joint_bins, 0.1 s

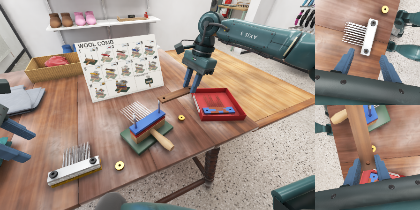R joints 100 51 -93 85 -73 91 -69, 506 -263 191, -5 20 -98, 97 23 0, 31. L joints 113 70 -105 120 -70 76 -33, 388 231 188, 6 -32 -94, -99 -15 -1, 58. Torso joints 329. Base. Camera 110 -23 488, 73 -21 -65, -28 -96 0

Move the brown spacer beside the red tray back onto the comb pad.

127 117 130 127 128 128 128 1 120 135 125 129 122 121 118 134 128 128 128 128
